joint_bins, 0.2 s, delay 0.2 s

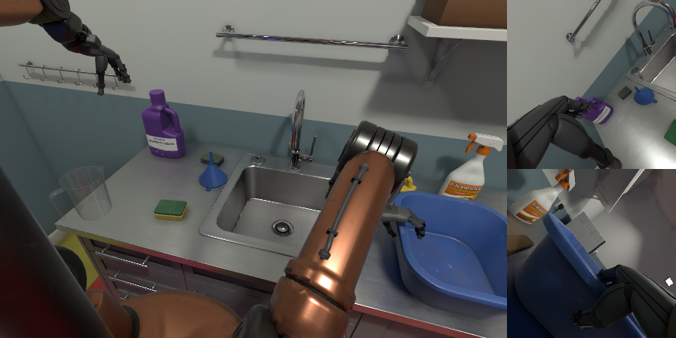R joints 8 57 -9 87 -94 77 144, 516 -449 1005, -3 -53 -85, -1 -85 53, 46, tips 13 10 105, 18 69 106, 3 70 105, -10 71 102. L joints 11 5 -1 85 -11 50 -15, 488 353 1338, 0 0 -100, -100 0 0, 81, tips 13 10 103, 18 -89 104, 3 -89 105, -11 -90 102. Torso joints 230. Camera -73 -175 1567, 78 21 -58, 27 -96 1

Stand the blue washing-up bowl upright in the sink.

128 128 128 128 128 128 128 119 128 130 128 128 126 128 128 126 128 128 126 128 128 128 128 128 128 128 128 255 128 128 128 128 128 128 128 128 128 128 128 128 128
